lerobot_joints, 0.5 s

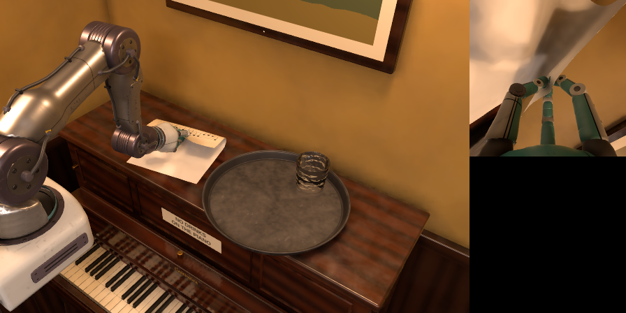R joints -9 68 117 -66 0, 552 82 1172, 86 14 -49, 48 9 87, 3, tips 0 -6 123, 8 4 123, -8 4 124. Torso joints 982. Camera -166 -610 1892, 63 46 -63, 59 -81 1
{"j1.pos": -9.3, "j2.pos": 68.4, "j3.pos": 116.8, "j4.pos": -65.8, "j5.pos": -0.5, "grip.pos": 2, "thumb_x.pos": 0.0, "thumb_y.pos": -6.3, "thumb_z.pos": 122.6, "index_x.pos": 7.7, "index_y.pos": 4.5, "index_z.pos": 123.4, "middle_x.pos": -7.6, "middle_y.pos": 4.4, "middle_z.pos": 123.6, "t1.pos": 982.0}

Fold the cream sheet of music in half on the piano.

{"j1.pos": -9.3, "j2.pos": 71.1, "j3.pos": 117.8, "j4.pos": -70.5, "j5.pos": -0.7, "grip.pos": 0, "thumb_x.pos": 0.0, "thumb_y.pos": -4.0, "thumb_z.pos": 121.4, "index_x.pos": 7.4, "index_y.pos": 4.2, "index_z.pos": 123.9, "middle_x.pos": -7.0, "middle_y.pos": 4.4, "middle_z.pos": 123.4, "t1.pos": 982.0}
